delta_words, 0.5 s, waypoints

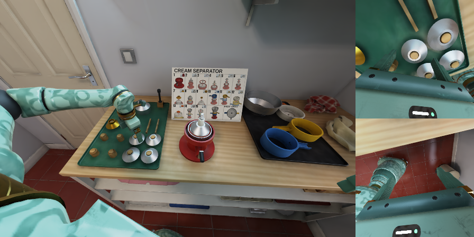R 441 293 90, 0 100 0, 100 0 -2, 110. L -210 452 375, 0 100 0, 67 0 -74, 92. Base. Head 23 43. Camera 509, 0 68 73, 100 0 0

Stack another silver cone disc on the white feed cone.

R right 0 L down 31 away 1 close 22 B500500500
